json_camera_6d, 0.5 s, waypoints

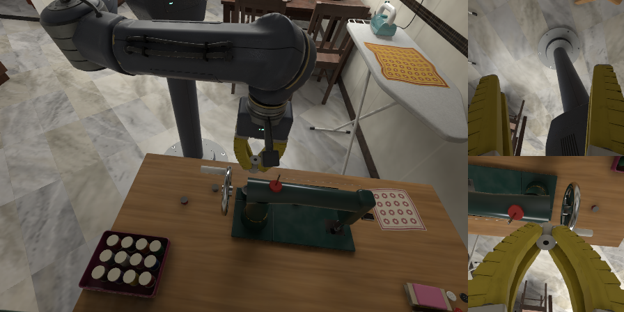R 46 14 479, -5 62 78, -99 -11 3, 10. L -22 -472 640, -5 62 78, -93 25 -25, 110. Camera 698, 5 -63 -78
{"right": {"position": [0.046, 0.014, 0.479], "rotation": [-0.101, 0.777, -0.621, -0.994, -0.107, 0.027], "gripper": 0.010}, "left": {"position": [-0.022, -0.472, 0.640], "rotation": [0.353, 0.740, -0.572, -0.934, 0.249, -0.255], "gripper": 0.110}}

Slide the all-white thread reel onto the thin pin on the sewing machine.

{"right": {"position": [0.111, 0.016, 0.482], "rotation": [-0.101, 0.773, -0.626, -0.994, -0.108, 0.028], "gripper": 0.007}, "left": {"position": [-0.022, -0.472, 0.640], "rotation": [0.353, 0.740, -0.573, -0.934, 0.248, -0.256], "gripper": 0.110}}
